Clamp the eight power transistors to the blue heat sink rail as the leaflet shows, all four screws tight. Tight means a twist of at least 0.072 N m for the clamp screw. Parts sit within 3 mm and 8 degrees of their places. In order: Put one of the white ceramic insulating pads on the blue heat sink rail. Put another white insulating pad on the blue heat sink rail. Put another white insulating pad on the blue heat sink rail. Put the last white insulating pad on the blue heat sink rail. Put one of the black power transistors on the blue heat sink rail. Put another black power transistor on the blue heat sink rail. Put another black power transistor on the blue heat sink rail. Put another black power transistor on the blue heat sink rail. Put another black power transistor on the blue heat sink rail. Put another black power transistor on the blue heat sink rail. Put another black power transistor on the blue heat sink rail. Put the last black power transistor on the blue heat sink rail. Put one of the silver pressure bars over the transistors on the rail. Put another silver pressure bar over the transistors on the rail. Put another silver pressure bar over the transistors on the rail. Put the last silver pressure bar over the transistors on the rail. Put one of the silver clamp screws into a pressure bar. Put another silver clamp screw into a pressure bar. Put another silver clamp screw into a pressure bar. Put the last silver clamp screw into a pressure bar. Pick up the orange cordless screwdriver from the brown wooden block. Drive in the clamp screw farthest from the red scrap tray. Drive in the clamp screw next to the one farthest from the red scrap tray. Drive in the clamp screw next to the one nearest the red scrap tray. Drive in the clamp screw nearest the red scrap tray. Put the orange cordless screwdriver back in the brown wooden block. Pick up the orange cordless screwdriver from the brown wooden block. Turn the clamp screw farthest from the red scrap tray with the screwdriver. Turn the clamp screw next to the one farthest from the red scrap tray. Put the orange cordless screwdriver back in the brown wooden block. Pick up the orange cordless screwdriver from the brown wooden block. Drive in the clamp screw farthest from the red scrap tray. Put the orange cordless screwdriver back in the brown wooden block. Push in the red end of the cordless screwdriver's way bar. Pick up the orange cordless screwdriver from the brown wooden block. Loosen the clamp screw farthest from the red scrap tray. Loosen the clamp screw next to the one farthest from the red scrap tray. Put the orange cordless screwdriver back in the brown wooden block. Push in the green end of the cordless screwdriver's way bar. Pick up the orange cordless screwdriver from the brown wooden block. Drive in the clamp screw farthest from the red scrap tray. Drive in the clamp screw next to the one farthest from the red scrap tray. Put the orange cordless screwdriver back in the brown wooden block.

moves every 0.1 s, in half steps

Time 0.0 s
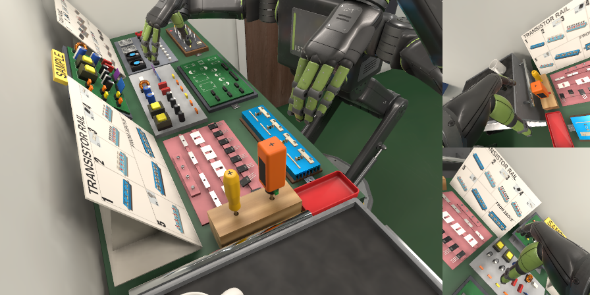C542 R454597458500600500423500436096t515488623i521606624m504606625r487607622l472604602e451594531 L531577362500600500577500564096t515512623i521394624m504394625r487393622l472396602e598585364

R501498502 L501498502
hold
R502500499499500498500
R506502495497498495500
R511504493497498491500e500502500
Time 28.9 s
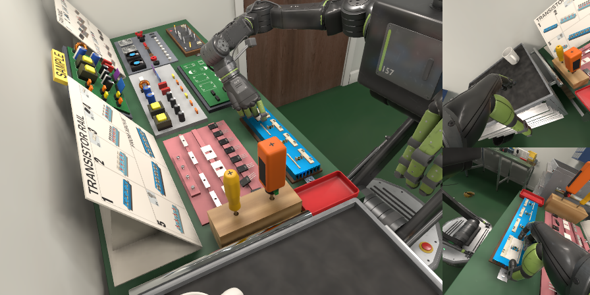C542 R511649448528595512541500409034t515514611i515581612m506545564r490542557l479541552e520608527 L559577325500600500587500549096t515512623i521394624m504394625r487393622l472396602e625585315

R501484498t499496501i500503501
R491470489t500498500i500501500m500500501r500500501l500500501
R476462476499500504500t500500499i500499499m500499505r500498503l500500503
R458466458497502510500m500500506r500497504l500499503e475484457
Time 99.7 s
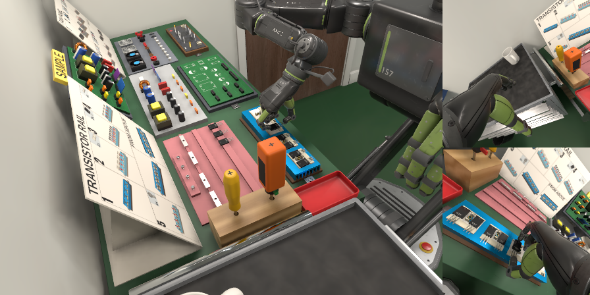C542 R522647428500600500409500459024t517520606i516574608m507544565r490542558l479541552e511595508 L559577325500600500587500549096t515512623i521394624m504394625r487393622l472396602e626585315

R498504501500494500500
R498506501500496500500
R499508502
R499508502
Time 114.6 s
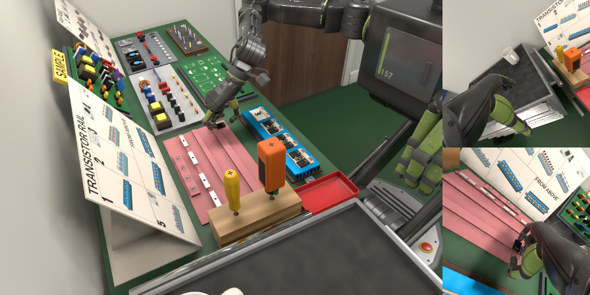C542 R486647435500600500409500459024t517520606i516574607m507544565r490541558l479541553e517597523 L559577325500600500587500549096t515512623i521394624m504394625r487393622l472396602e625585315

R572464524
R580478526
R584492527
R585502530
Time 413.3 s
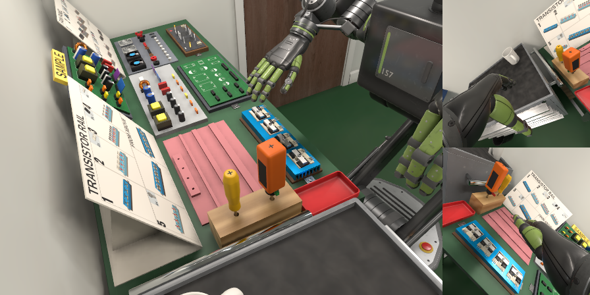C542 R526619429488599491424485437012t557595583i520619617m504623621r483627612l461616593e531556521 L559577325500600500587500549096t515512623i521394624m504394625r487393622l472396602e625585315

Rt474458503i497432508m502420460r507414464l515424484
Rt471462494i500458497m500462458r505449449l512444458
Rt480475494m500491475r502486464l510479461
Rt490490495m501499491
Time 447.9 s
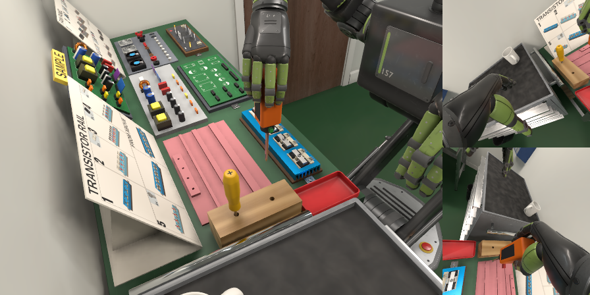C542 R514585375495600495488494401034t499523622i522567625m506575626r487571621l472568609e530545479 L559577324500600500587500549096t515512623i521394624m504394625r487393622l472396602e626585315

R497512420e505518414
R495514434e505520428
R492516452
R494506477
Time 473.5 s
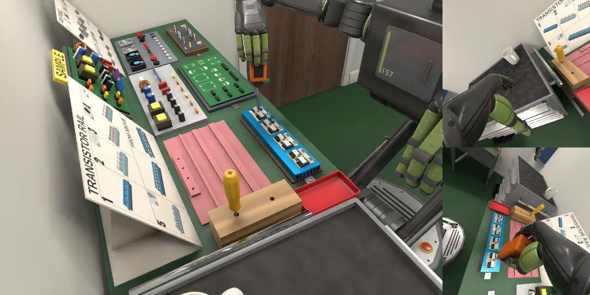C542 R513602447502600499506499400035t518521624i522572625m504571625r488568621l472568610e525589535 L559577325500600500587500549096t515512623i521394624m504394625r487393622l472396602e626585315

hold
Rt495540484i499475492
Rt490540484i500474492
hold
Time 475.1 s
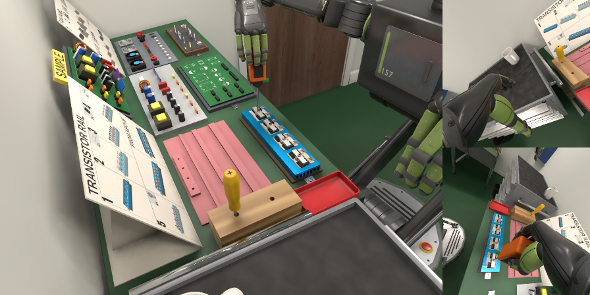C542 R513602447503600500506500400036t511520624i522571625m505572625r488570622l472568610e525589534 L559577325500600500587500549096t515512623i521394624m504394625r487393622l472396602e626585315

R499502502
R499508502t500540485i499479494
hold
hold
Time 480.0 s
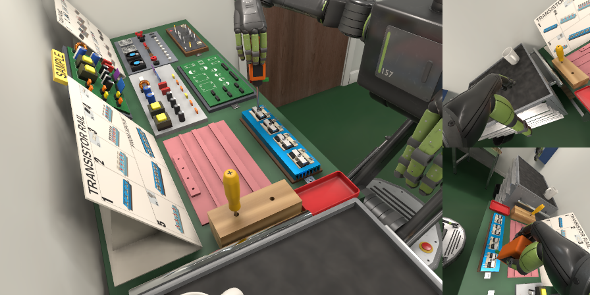C542 R512601447503600500506500400036t515520624i520571625m503571625r488568621l472568610e525589534 L559577325500600500587500549096t515512623i521394624m504394625r487393622l472396602e626585315

R499490502
R504488501
R504486501
R504486501
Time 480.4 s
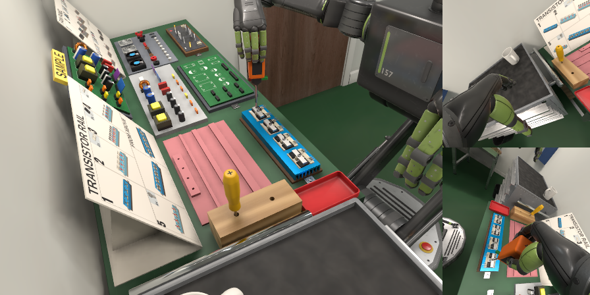C542 R512600448503600500507500400036t515520624i520571625m503571625r488568621l472568610e524589534 L559577325500600500587500549096t515512623i521394624m504394625r487393622l472396602e626585315

R504486501t502541484
R502486501e501490498
hold
hold
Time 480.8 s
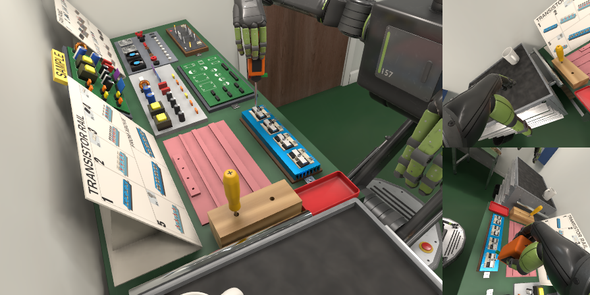C542 R512598448503600500506500400036t515520624i520571625m503571625r488568621l472568610e525587533 L559577325500600500587500549096t515512623i521394624m504394625r487393622l472396602e626585315

hold
R512490481
R520488460501498498500
R526490441501496498500
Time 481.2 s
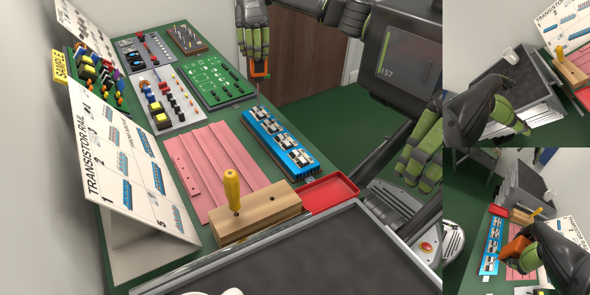C542 R514597444504600500507500400036t515520624i520571625m503571625r488568621l472568610e522586530 L559576325500600500587500549096t515512623i521394624m504394625r487393622l472396602e626585315

R525498432501496498500
R524506442501496498500
R520508460t501541484r501491497e489490474
R514504481
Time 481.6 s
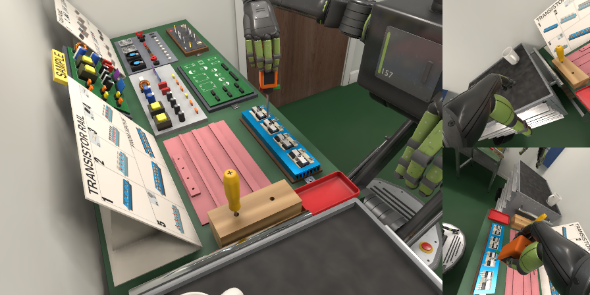C542 R518598431505600501510500400036t515520624i520571625m503571625r488568621l472568610e518584521 L559577325500600500587500549096t515512623i521394624m504394625r487393622l472396602e626585315

hold
hold
hold
hold
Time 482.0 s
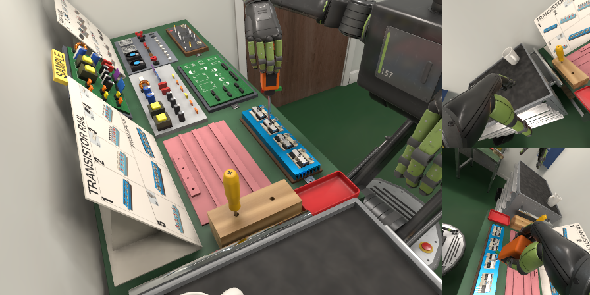C542 R519599430505600500510500400036t515520624i520571625m503571625r488568621l472568610e518584521 L559577325500600500587500549096t515512623i521394624m504394625r487393622l472396602e625585315

hold
R504500501501500498500
R506504502
R504504501
R502502501
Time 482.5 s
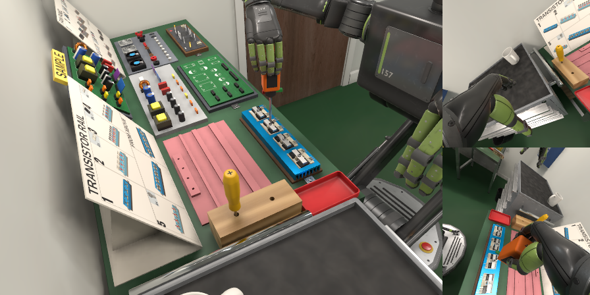C542 R519600430506600501510500400036t515520624i520571625m503571625r488568621l472568610e518584521 L559577325500600500587500549096t515512623i521394624m504394625r487393622l472396602e625585315

hold
hold
hold
R501500502
R501504502
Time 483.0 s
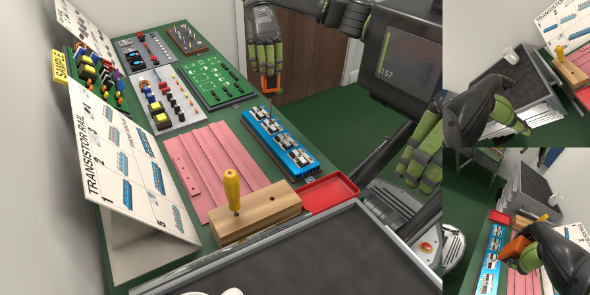C542 R519600430506600501510500400036t515520624i520571625m503571625r488568621l472568610e518584521 L559577325500600500587500549096t515512623i521394624m504394625r487393622l472396602e625585315

R501504502
R504504501
R504504501
R502506501
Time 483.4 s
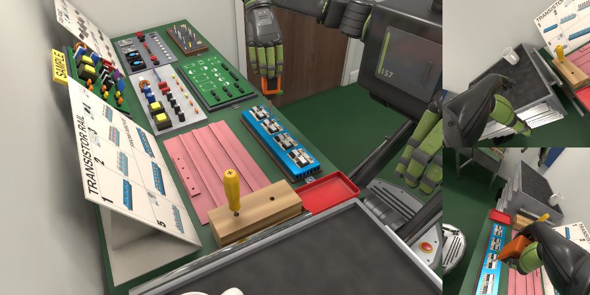C542 R520602431506600501510500400036t515520624i520571625m503571625r488568621l472568610e518585522 L559577325500600500587500549096t515512623i521394624m504394625r487393622l472396602e625585315

R500508500
R499510502
hold
R501510502
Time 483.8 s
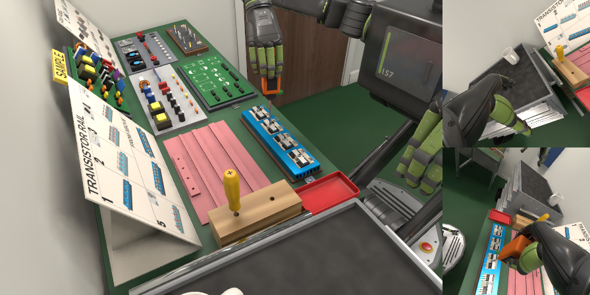C542 R520602430506600500510500400036t515520624i520571625m503571625r488568621l472568610e518585522 L559577325500600500587500549096t515512623i521394624m504394625r487393622l472396602e625585315

Rt500541485m501491498r501491496
hold
R501508502501498498500
hold
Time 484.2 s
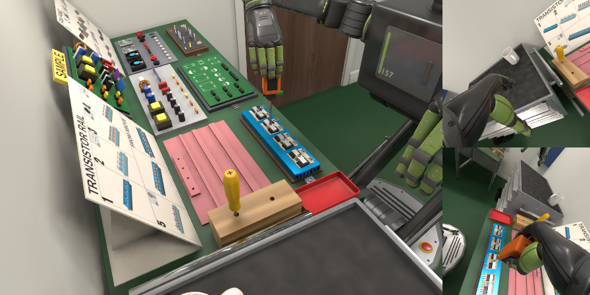C542 R520602431506600500510500400036t515520624i520571625m503571625r488568620l472568610e518585522 L559577325500600500587500549096t515512623i521394624m504394625r487393622l472396602e625585315

hold
hold
Rr501492497
hold
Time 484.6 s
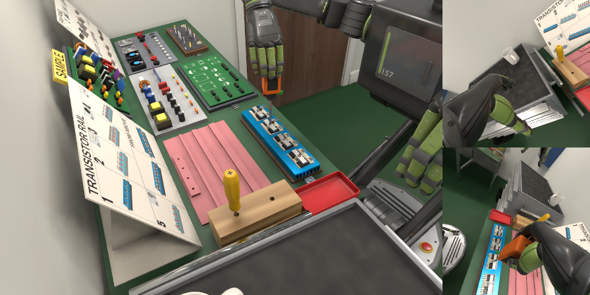C542 R520602431506600500510500401036t514520624i520571625m503571625r488569620l472568610e518585522 L559577325500600500587500549096t515512623i521394624m504394625r487393622l472396602e625585315

hold
R500512500
R500516500
R501518502
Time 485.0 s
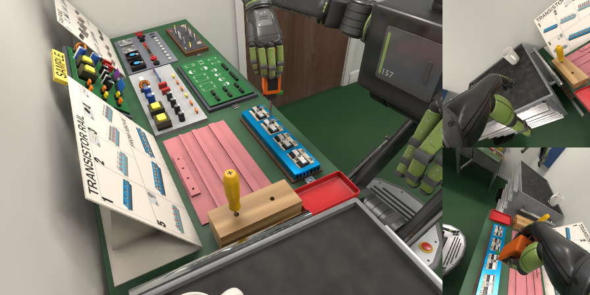C542 R520602430506600500510499401036t514520624i520571625m503571625r488569620l472568610e518585522 L560576325500600500587500549096t515512623i521394624m504394625r487393622l472396602e625585315

hold
Rt506541484i500478493m501488496r500498501
R498518501
hold
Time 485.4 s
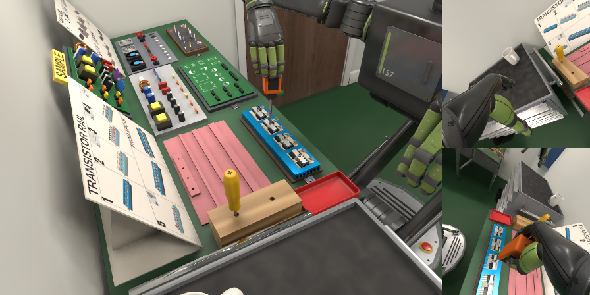C542 R520602430506600500510499401035t516521624i521571625m504571625r488569621l472568610e518585522 L560576325500600500587500549096t515512623i521394624m504394625r487393622l472396602e625585315

R498520501r500496500
hold
hold
Rr500495499
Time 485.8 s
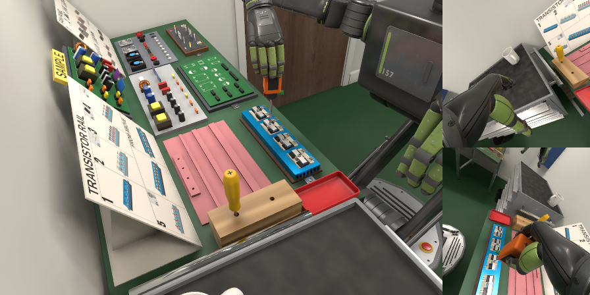C542 R520602430506600500510499401035t518521624i521572625m504571625r488568621l472568610e518586522 L560576325500600500587500549096t515512623i521394624m504394625r487393622l472396602e625585315

hold
hold
R499520504
R499514504
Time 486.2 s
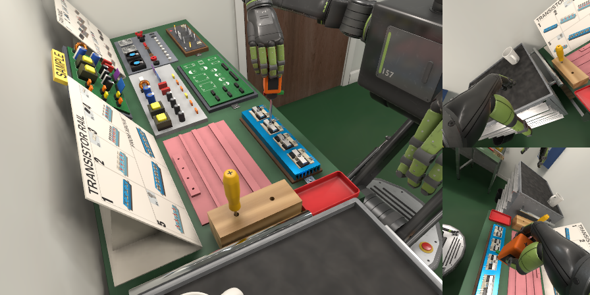C542 R520601430506600500510499401035t518521624i521572625m504571625r487567621l472568610e518585522 L560576325500600500587500549096t515512623i521394624m504394625r487393622l472396602e625585315

R499506504
R499504502
hold
hold
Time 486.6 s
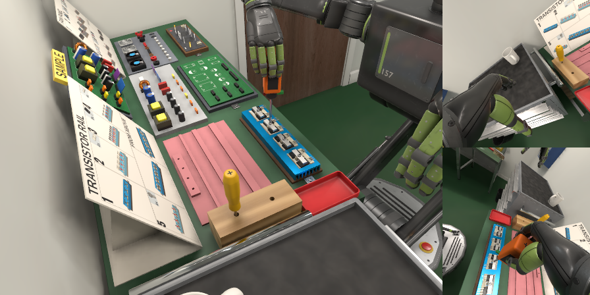C542 R520601430506600500510500401035t518521624i521572625m504571625r487567621l472568610e518585521 L559577325500600500587500549096t515512623i521394624m504394625r487393622l472396602e625585315

hold
hold
hold
hold
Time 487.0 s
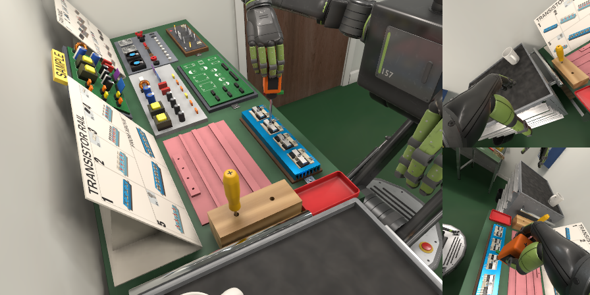C542 R520601430506600500510500401035t518521624i521572625m504571625r487567621l472568610e518585521 L559577325500600500587500549096t515512623i521394624m504394625r487393622l472396602e625585315

R501502502
R501500502
R502498501
R502494501
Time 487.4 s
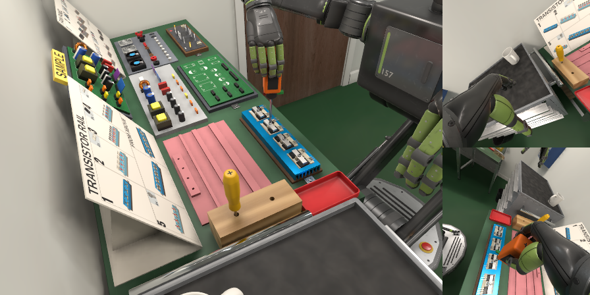C542 R520601430506600501510500401035t518521624i521572625m504571625r487567621l472568610e518585521 L559577325500600500587500549096t515512623i521394624m504394625r487393622l472396602e625585315

R502492501
R501488502
R502484501
R504484501
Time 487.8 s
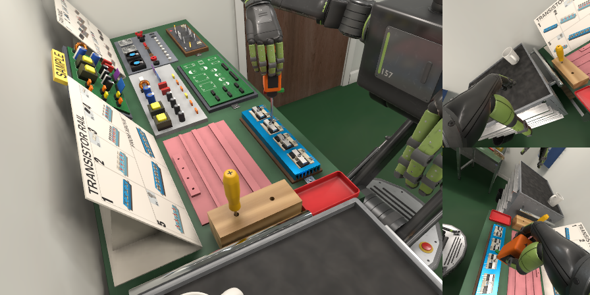C542 R520599430507600501510500401035t518521624i521572625m504571625r487568621l472568610e518584521 L559577325500600500587500549096t515512623i521394624m504394625r487393622l472396602e625585315

hold
hold
hold
R501474482
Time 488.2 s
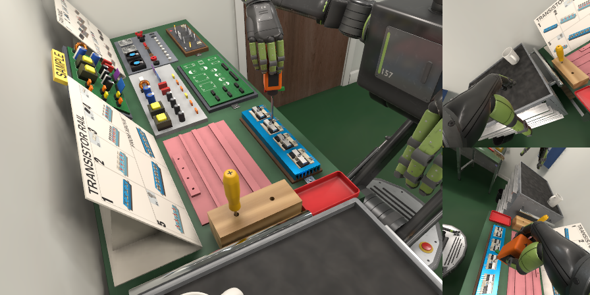C542 R520599431507600501510500401035t518521624i521572625m504571625r487568621l472568610e518584521 L559577325500600500587500549096t515512623i521394624m504394625r487393622l472396602e625585315

R500454458
R498454430499492502500e481464425
R497462407499486502500e482464409
R496472396500484500500
